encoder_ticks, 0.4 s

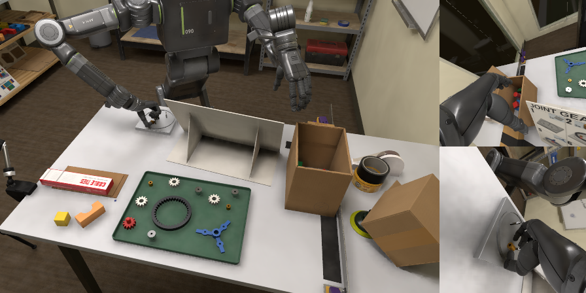R joints 70 83 -123 122 116 -36 -141, 174 -254 21, 30 32 -90, -72 70 0, 14, tips 18 27 107, 17 67 108, 6 44 74, -10 40 66, -21 39 60. L joints 71 4 -30 76 19 -103 29, 620 83 352, 0 0 -100, -100 0 0, 96, tips 15 12 123, 21 -106 124, 4 -106 125, -13 -107 122, -28 -104 102. Torso joints 306. Base. Camera 1276 -414 871, -68 29 -67, 38 92 2
2840,2996,647,3441,3373,1643,443,14,18,27,107,17,67,108,6,44,74,-10,40,66,-21,39,60,2861,2096,1707,2911,2269,880,2373,96,15,12,123,21,-106,124,4,-106,125,-13,-107,122,-28,-104,102,306,0,0,2048

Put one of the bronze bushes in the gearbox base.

2842,2994,647,3443,3362,1651,458,6,18,31,107,18,61,108,6,44,74,-10,40,66,-21,39,60,2861,2095,1707,2909,2269,881,2373,96,15,12,123,21,-106,124,4,-106,125,-13,-107,122,-28,-104,102,306,0,0,2048
